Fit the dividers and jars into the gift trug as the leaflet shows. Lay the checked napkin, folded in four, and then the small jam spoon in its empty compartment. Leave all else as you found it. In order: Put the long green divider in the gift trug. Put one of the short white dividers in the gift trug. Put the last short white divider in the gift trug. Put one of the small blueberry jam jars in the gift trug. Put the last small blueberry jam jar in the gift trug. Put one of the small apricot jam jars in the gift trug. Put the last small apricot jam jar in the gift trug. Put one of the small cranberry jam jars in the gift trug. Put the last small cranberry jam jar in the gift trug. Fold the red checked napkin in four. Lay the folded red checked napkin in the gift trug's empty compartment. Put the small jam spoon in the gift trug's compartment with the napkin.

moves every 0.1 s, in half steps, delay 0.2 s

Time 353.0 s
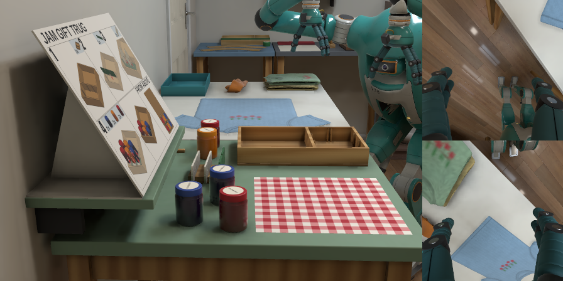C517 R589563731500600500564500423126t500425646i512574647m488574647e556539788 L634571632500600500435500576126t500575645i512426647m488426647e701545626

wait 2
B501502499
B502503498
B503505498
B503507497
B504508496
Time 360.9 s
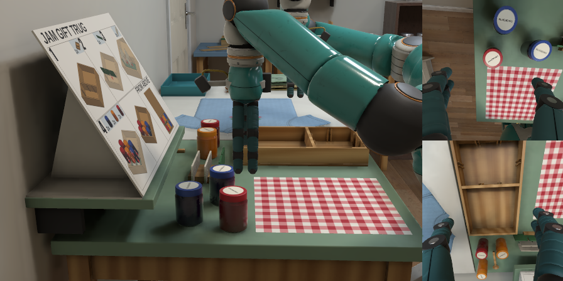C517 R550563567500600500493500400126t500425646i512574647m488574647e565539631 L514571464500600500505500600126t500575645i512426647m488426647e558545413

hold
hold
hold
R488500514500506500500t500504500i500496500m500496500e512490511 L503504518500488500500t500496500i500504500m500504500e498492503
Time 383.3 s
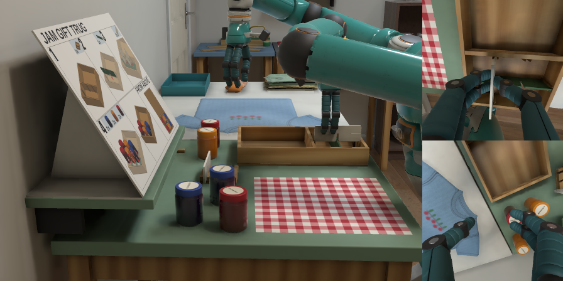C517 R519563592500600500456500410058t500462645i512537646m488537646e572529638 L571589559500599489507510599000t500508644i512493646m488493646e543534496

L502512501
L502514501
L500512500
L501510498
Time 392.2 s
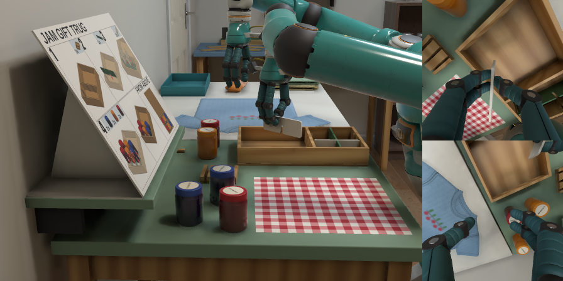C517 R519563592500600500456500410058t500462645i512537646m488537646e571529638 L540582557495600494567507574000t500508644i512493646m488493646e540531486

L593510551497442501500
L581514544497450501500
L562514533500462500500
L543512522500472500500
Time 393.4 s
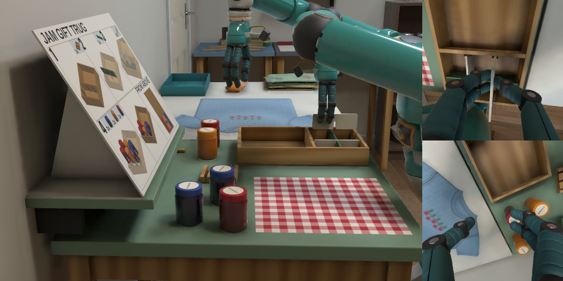C517 R519563592500600500456500410058t500462645i512537646m488537646e571529638 L571586574500599490506510599000t500508644i512493646m488493646e551529508

L500512500
L502512501
L500510500
L498510499
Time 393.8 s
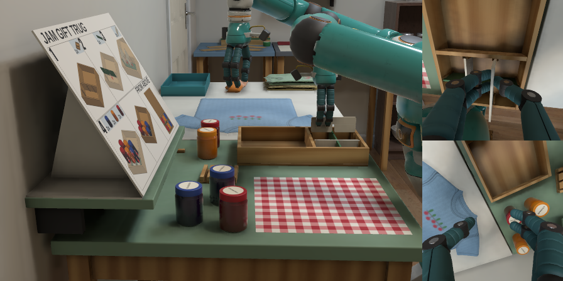C517 R519563592500600500456500410058t500462645i512537646m488537646e571529638 L571588574500600491506509599000t500508644i512493646m488493646e550530507

L500512500
L500512500
L500510500
L500510500
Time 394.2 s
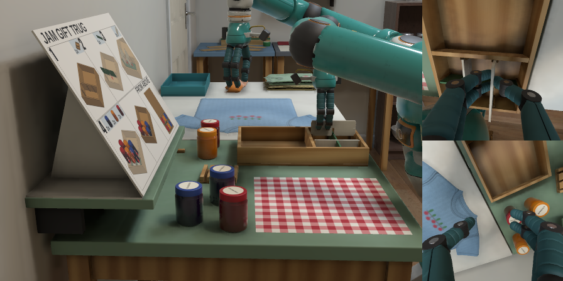C517 R519563592500600500456500410058t500462645i512537646m488537646e571529638 L571591574500600491506509599000t500508644i512493646m488493646e550531507

L500512500
L500512500
L500510500
L500510500
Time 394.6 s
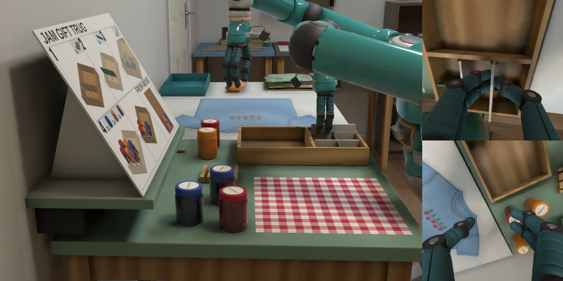C517 R519563592500600500456500410058t500462645i512537646m488537646e571529638 L571593574500600491506509599000t500508644i512493646m488493646e549533507

L500512500
L500512500
L500510500
L500510500
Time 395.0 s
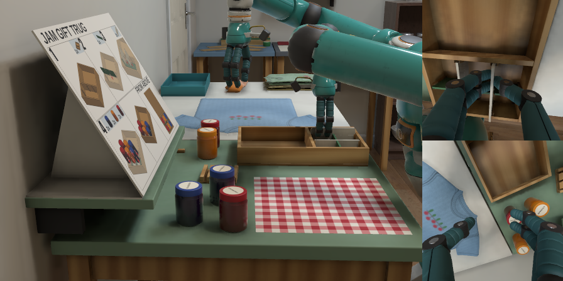C517 R519563592500600500456500410058t500462645i512537646m488537646e571529638 L571596574500600491506509599000t500508644i512493646m488493646e549534507

L500512500
L500512500
L500510500
L500510500
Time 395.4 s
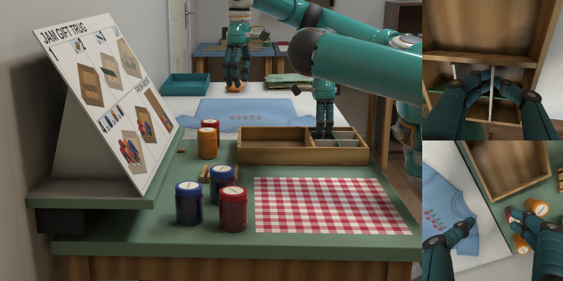C517 R519563592500600500456500410058t500462645i512537646m488537646e571529638 L571598574500600491506509599000t500508644i512493646m488493646e549535507

L500508500
L500508500
L500500500
Lt500475484i500522488m500522488
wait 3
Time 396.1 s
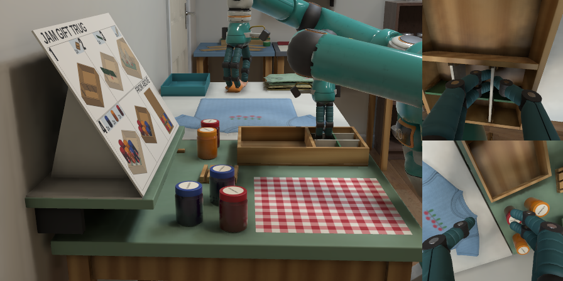C517 R519563592500600500456500410058t500462645i512537646m488537646e571529638 L571599574500600491506509599000t500508644i512493646m488493646e549536507

hold
Lt500485492i500513494m500513494
Lt500499500i500501500m500501500
Lt500501500i500499500m500499500
Lt500502500i500497500m500497500
Lt500503499i500497499m500497499
hold
Li500498500m500498500
Lt500501501i500498501m500498501
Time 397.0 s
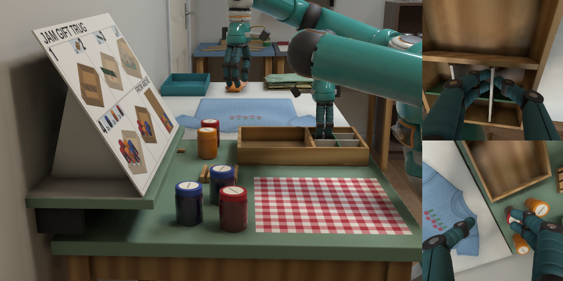C517 R519563592500600500456500410058t500462645i512537646m488537646e571529638 L571599574500600491506509599004t500511645i512490646m488490646e549536507

L500492500t500502501i500498501m500498501
L500474500
L498460499500498500500
L499458497500492500500i500499500m500499500
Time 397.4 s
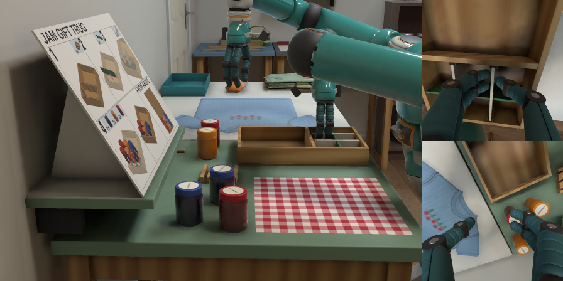C517 R519563592500600500456500410058t500462645i512537646m488537646e571529638 L571598574500600491506509599009t500513645i512488646m488488647e549536507

L497462485500482500500t500508500i500492500m500492500
L491472467500466500500t500516500i500484500m500484500
R497502489 L486480448502450501500t500522500i500477500m500478500
R496506467499500497500 L483486433503440499500t500517500
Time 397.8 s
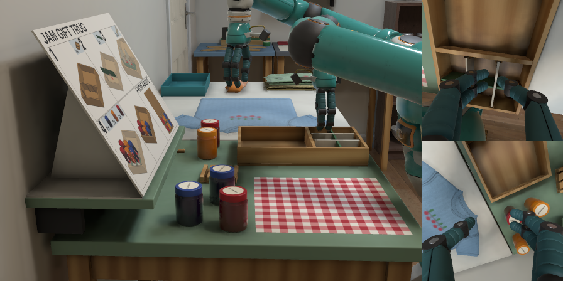C517 R519563592500600500456500410058t500462645i512537646m488537646e571529638 L570588570501600492492508599024t500521645i512480647m488480647e548530503

R492510438 L481488425503436499500i500490500
R486514411498500496500 L480488422500436500500
R486518393496500495500 L481488420500436500500m500498500
R484520383497500494500e443500423 L481488420500436500500
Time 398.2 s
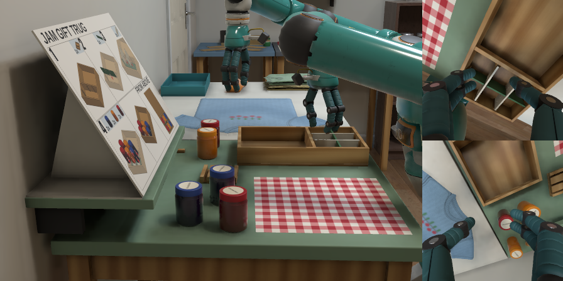C517 R517565583502600500456500410058t500462645i512537646m488537646e567529635 L566586557504600495453506588056t500537645i512464647m488464647e543528490

R483522377499500495500 L481488420500434500500
R482520379498500496500 L480486422501434503500
R484520380496500495500 L480486422499436502500
R485520378496500495500 L480488422499436502500e513474408
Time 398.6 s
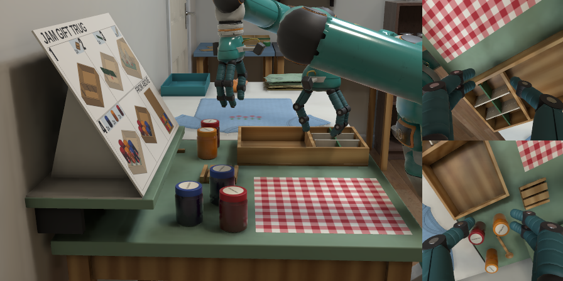C517 R514569558506600498456501410058t500462645i512537646m488537646e555530618 L562583540505600498417505556058t500538645i512464647m488463647e539524471

R483522377496500495500 L481488420499436502500e518478404
R484522380496500495500 L481486420499436502500e523484412
R484522380496500495500 L480488422499436502500e527488412
R484520380496500495500 L482488423499436502500e534488413
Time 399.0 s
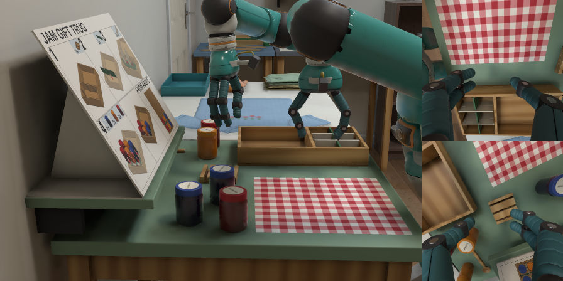C517 R510574531511599495456500410058t500462645i512537646m488537646e546532596 L558580522504600501401504510058t500538645i512464647m488463647e542519451

R484520387498500496500 L483488426499438502500
R486518400498500496500 L482488430499440502500
R487514414498500496500 L483488433497444501500
R489512434 L485488434497446501500
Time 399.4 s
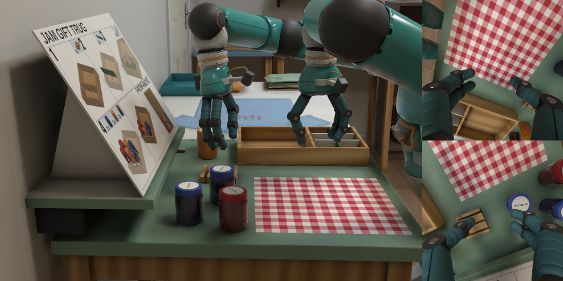C517 R506578506515599493456500410058t500462645i512537646m488537646e544535569 L554578506502600502407503463058t500538645i512464647m488463647e549517432

R493508452498500499500 L484488435499446502500
R494504474 L483490433499446502500
R499502490 L483490433497446501500
L485492445497454501500e540500458
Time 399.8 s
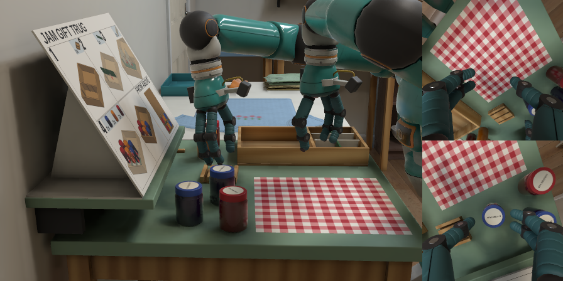C517 R505580492518598491456500410058t500462645i512537646m488537646e554536540 L550575489500600502434501425058t500538645i512464647m488463647e560517414

L490494462498466499500
L496496479498482499500
L498498492
hold
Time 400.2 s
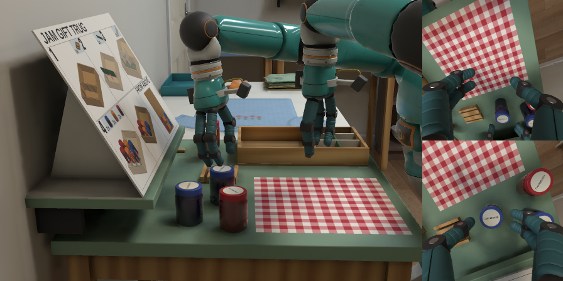C517 R504580492517598491456500410058t500462645i512537646m488537646e554536540 L547573480500600501455501410058t500538645i512464647m488463647e567518407

hold
R494514506
R492528509
R493532508
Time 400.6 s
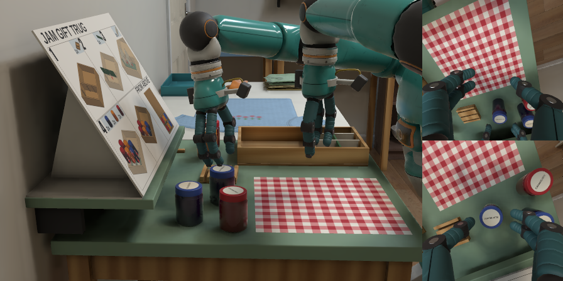C517 R504581492517598491456500410058t500462645i512537646m488537646e554536540 L547573480500600500456500410058t500538645i512464647m488463647e567518408

R498526503
R503524499
R505522499
R504514498
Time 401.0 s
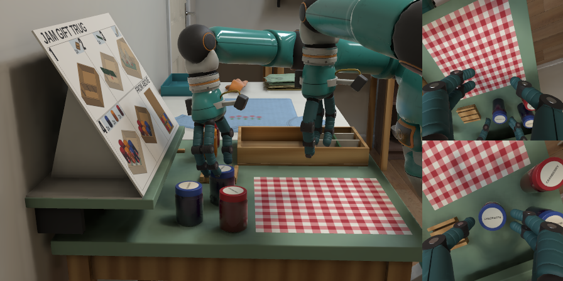C517 R503587493517598492456500410058t500462645i512537646m488537646e551539544 L547573480500600500455500410058t500538645i512464647m488463647e567518408

hold
hold
Rt500504500i500496500m500496500
Rt500512500i500488500m500488500
Rt500512500
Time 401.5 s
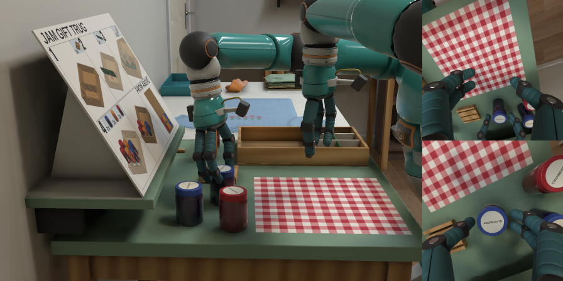C517 R504590493517598492456500410058t500462645i512537646m488537646e550541546 L547573480500600500455500410058t500538645i512464647m488463647e567518408

Rt500508498i500494499m500494499
Rt500516495i500489497m500489497
Rt500527489i500480494m500481494
Rt500529488i500478493m500479493
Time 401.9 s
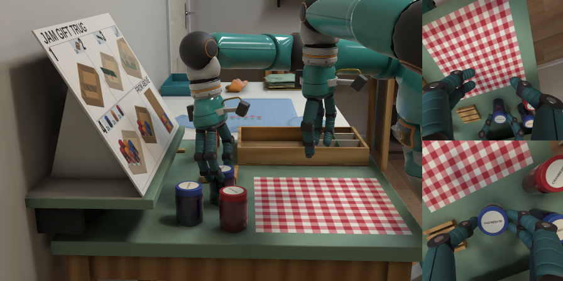C517 R504590493517598492456500410043t500469646i512529647m488529647e550541546 L547573480500600500455500411058t500538645i512464647m488463647e567518408

Rt500530488i500475492m500476492
hold
Rt500529489
hold
R500498500
R499486502
R501470503
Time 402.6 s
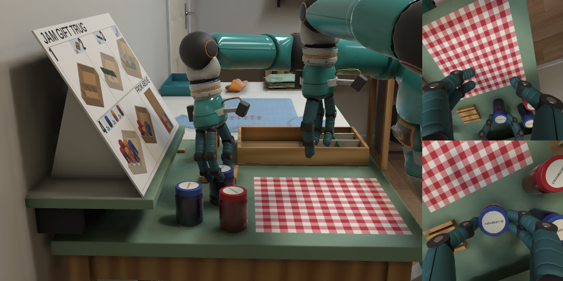C517 R504590493517598492456500410039t500472644i512529646m488528646e550541546 L547573480500600500455500411058t500538645i512464647m488463647e567518408

R513462514e486472540
R524462530e472474581
R534464549500502500500
R544466560
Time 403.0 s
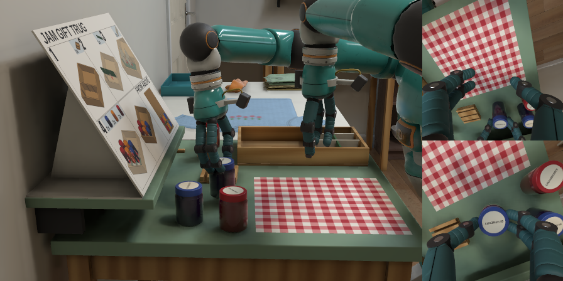C517 R506584495517598492456500410039t500472644i512529646m488528646e547537554 L547573480500600500455500410058t500538645i512464647m488463647e567518408

R552468569
R560466580498500499500
R567466589e504486622
R572474596e514484621
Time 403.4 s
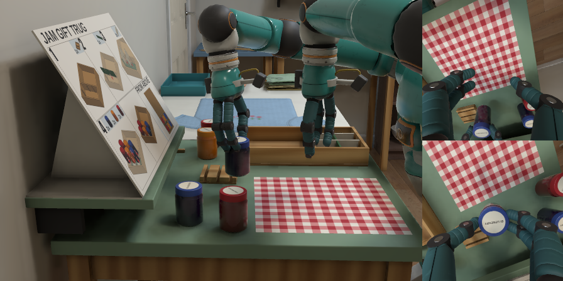C517 R516577509516598492455500411039t500472644i512529646m488528646e544535579 L547573480500600500455500410058t500538645i512464647m488463647e567518408

R572482596
R573488597
R573496597
R572498596
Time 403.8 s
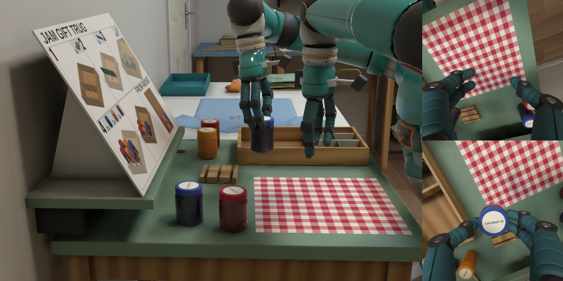C517 R529572526516598491455499411039t500472644i512529646m488528646e546533598 L547573480500600500455500411058t500538645i512464647m488463647e567518408

R572498596498500499500
R572498596e565494600
R573500597e574494596
R573502595e585494593
